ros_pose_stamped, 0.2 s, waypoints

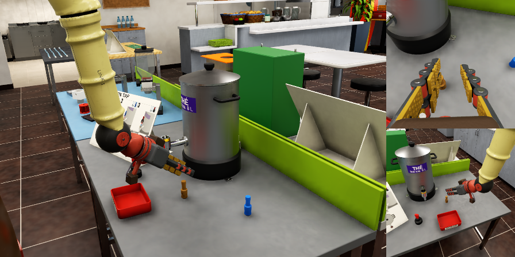R 669 55 118, 77 7 -63, 9 -100 0, 34. Base. Camera 126 -663 583, 59 72 -35, 76 -65 -4
pose: {position: {x: 0.6689, y: 0.0555, z: 0.1176}, orientation: {x: -0.902, y: -0.042, z: -0.428, w: 0.018}}
gripper: {position: 0.0343}
base: {forward: 0.0000, left: 0.0000, turn_left: 0.000}

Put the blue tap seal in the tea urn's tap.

pose: {position: {x: 0.6767, y: 0.0004, z: 0.1352}, orientation: {x: -0.904, y: -0.002, z: -0.429, w: -0.001}}
